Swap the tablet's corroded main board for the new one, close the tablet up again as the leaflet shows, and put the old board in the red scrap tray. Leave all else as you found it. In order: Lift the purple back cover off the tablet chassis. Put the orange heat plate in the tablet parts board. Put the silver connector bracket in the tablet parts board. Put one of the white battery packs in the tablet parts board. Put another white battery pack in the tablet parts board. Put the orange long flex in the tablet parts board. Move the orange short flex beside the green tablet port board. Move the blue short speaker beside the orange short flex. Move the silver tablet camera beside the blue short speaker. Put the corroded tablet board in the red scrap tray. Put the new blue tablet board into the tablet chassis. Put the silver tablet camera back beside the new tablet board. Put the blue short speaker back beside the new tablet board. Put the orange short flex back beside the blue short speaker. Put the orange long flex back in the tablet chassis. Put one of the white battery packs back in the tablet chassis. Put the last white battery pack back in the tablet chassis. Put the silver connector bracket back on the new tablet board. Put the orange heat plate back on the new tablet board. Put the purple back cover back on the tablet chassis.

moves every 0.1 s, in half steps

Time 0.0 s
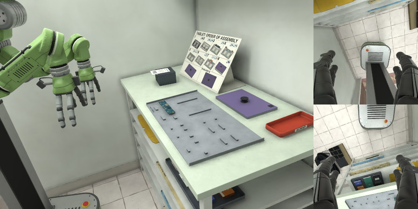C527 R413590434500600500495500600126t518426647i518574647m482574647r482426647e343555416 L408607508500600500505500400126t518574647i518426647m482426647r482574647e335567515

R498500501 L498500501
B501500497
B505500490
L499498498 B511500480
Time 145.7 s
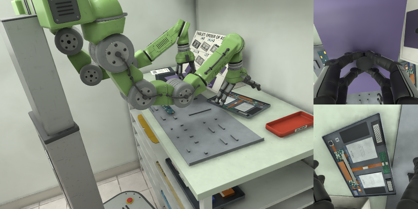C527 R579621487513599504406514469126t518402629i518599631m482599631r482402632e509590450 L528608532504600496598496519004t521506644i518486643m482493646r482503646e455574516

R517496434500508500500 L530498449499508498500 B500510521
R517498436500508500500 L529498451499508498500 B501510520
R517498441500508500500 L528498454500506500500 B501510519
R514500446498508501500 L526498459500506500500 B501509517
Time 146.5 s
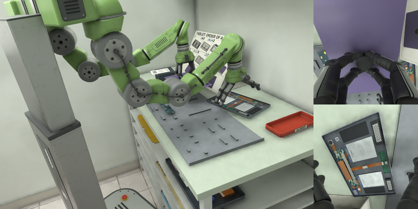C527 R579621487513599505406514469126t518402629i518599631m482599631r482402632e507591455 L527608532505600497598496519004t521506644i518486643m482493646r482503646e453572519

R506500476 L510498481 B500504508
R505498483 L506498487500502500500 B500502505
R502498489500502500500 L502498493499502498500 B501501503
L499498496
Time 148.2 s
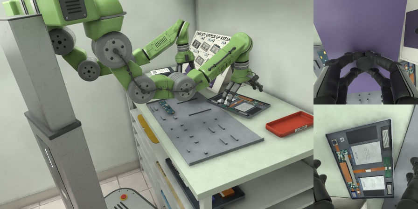C527 R584622486507600503410507457126t518404632i518595633m482596633r482405633e512586457 L527608532505600496598496519004t521506644i518486643m482493646r482503646e453572520

R511502496497490503500
R511502496497490503500
R511504496497488503500
R509506497499488503500
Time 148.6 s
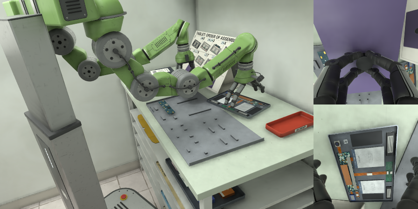C527 R587624485504600501413504450126t518404632i518596633m482596633r482405633e515584457 L527608532505600496598496519004t521506644i518486643m482493646r482503646e453572520

R508506497499488503500
R503508497497490503500
R500510500497492503500
R498512501499494503500
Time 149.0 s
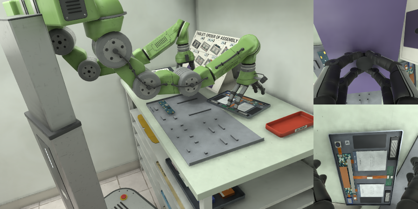C527 R588626485501600500417501444126t518404632i518596633m482596633r482405633e517582458 L527608532505600496598496519004t521506644i518486643m482493646r482503646e453572520

R498512501
R499512498500498500500
R497512499
R497512499
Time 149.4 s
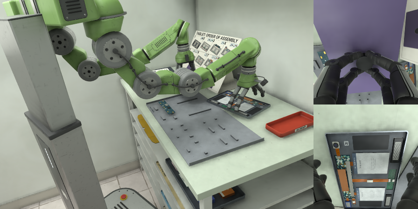C527 R588629485500600500418500443126t518404632i518596633m482596633r482405633e518583458 L527608532505600496598496519004t521506644i518486643m482493646r482503646e453572520

R496508499
R496506499
hold
R496500499
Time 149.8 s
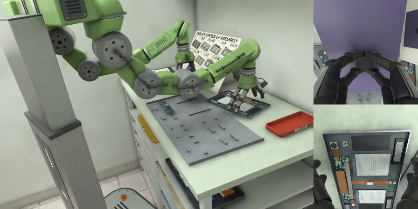C527 R588631485500600500418500443126t518404632i518596633m482596633r482405633e517584458 L527608532505600496598496519004t521506644i518486643m482493646r482503646e453572520

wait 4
R496498501
R495498504
hold
hold
